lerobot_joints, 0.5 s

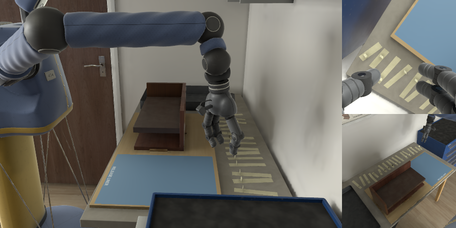R joints 119 47 -122 69 -78 22 -13, 920 -557 224, 15 7 -99, -56 83 -2, 56, tips 0 -40 177, 15 39 178, -15 38 178. Torso joints 610. Base. Camera 815 -1462 649, -6 94 -34, 100 7 0
{"j1.pos": 119.5, "j2.pos": 47.3, "j3.pos": -122.3, "j4.pos": 69.2, "j5.pos": -78.0, "j6.pos": 22.4, "j7.pos": -13.3, "grip.pos": 37, "thumb_x.pos": 0.0, "thumb_y.pos": -39.9, "thumb_z.pos": 176.8, "index_x.pos": 15.2, "index_y.pos": 38.7, "index_z.pos": 178.2, "middle_x.pos": -15.2, "middle_y.pos": 38.2, "middle_z.pos": 177.8, "t1.pos": 609.6, "forward.pos": 0.0, "left.pos": 0.0, "turn_left.pos": 0.0}

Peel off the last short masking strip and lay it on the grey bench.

{"j1.pos": 119.4, "j2.pos": 47.1, "j3.pos": -122.3, "j4.pos": 68.8, "j5.pos": -78.0, "j6.pos": 22.6, "j7.pos": -13.5, "grip.pos": 37, "thumb_x.pos": 0.0, "thumb_y.pos": -39.3, "thumb_z.pos": 176.7, "index_x.pos": 15.2, "index_y.pos": 38.8, "index_z.pos": 178.2, "middle_x.pos": -15.2, "middle_y.pos": 38.2, "middle_z.pos": 178.2, "t1.pos": 609.6, "forward.pos": 0.0, "left.pos": 0.0, "turn_left.pos": 0.0}
